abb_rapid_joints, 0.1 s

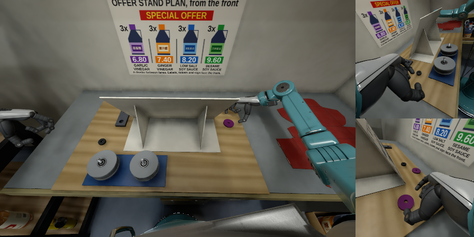R joints 36 43 -10 70 84 -82 -26, 504 -350 51, -24 41 -88, 87 50 0, 41, tips 15 8 117, 16 85 118, 7 43 74. L joints 46 63 -24 77 110 -95 -35, 430 390 164, -36 -30 -89, -64 77 0, 18, tips 17 -23 107, 17 -70 108, 6 -43 74. Torso joints 353. Base. Camera 130 -13 526, 65 -11 -75, -16 -99 0
T_ROB_R: MoveAbsJ [35.9,42.7,-9.9,69.9,83.8,-81.7,-26.4], vmax, fine, tool0;
T_ROB_R: g_MoveTo 41.1;
T_ROB_R: Set_thumb [15.3,8.1,117.1];
T_ROB_R: Set_index [15.5,85.1,118.3];
T_ROB_R: Set_middle [6.6,43.4,74.2];
T_ROB_L: MoveAbsJ [46.1,62.9,-24.4,76.5,110.0,-94.6,-34.8], vmax, fine, tool0;
T_ROB_L: g_MoveTo 18.5;
T_ROB_L: Set_thumb [17.0,-23.4,106.8];
T_ROB_L: Set_index [17.0,-70.2,108.0];
T_ROB_L: Set_middle [6.4,-43.4,74.0];
Set_torso [353.3];
Set_base [0.0,0.0,0.0];

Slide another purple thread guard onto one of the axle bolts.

T_ROB_R: MoveAbsJ [33.0,41.7,-9.8,71.6,83.2,-79.5,-26.4], vmax, fine, tool0;
T_ROB_R: Set_thumb [15.4,8.7,117.3];
T_ROB_R: Set_index [15.5,84.6,118.2];
T_ROB_R: Set_middle [6.6,43.4,74.3];
T_ROB_L: Set_thumb [16.5,-22.5,107.1];
T_ROB_L: Set_index [16.6,-71.0,107.5];
T_ROB_L: Set_middle [6.3,-43.5,73.9];
Set_base [0.0,0.2,0.0];
